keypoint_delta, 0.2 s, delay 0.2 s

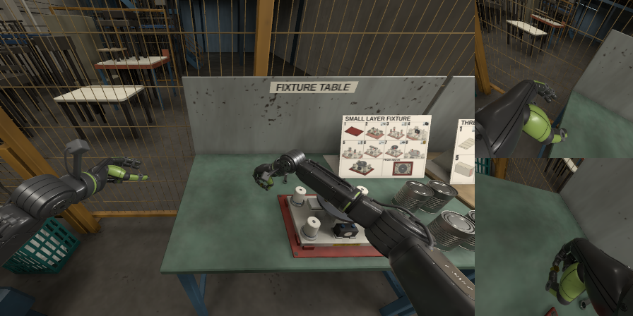R 104 532 513, 0 100 0, -60 0 80, 2, tips 18 34 106, 19 58 107, 6 44 63, -10 41 57, -22 41 51. L -304 351 406, 61 57 55, 67 -1 -74, 63, tips 15 -8 124, 24 -86 126, 6 -86 125, -10 -40 66, -21 -39 59. Base. Camera 583, 0 60 80, 100 0 0

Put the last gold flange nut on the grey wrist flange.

R518424492498501504503501496t500504498i501494497m500501499r500502499l501499501 L500500500503499496497500503t500500500i500500500m500501500r500500500l500500500 B500500500
